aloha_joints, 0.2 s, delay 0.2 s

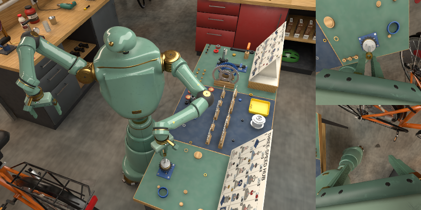R joints 18 138 -9 116 164 -93 39, 306 -420 1269, 0 0 -100, 0 -100 0, 110. L joints 83 29 -84 94 117 -112 -48, 477 122 1030, 0 0 -100, 51 -86 -1, 16. Torso joints 407. Base. Camera 1167 89 2143, -68 3 -73, 13 99 -8
[1.452, 0.511, -1.465, 1.648, 2.044, -1.952, -0.846, 0.15, 0.310, 2.407, -0.163, 2.028, 2.858, -1.628, 0.678, 1.00, 0.407, 0.000, 0.000, 0.000]

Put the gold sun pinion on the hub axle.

[1.442, 0.509, -1.464, 1.647, 2.030, -1.942, -0.850, 0.09, 0.311, 2.406, -0.163, 2.028, 2.858, -1.628, 0.678, 1.00, 0.407, 0.000, 0.000, 0.000]
